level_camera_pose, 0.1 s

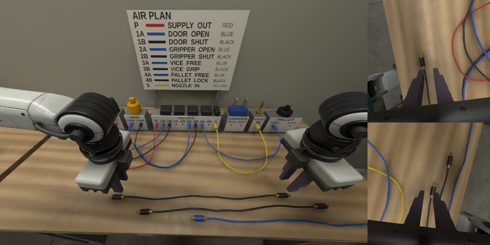R 316 377 160, 18 98 1, 7 0 -100, 23. L -188 376 157, -17 99 2, 6 -1 100, 23. Base. Head 0 41. Camera 454, 0 66 75, 100 0 0
R579594290518598501507500400023 L453594289483599502506499600023 B500500500 E500500

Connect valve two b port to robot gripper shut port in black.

R578599287517599500502499400023 L449599286482598500501500600023
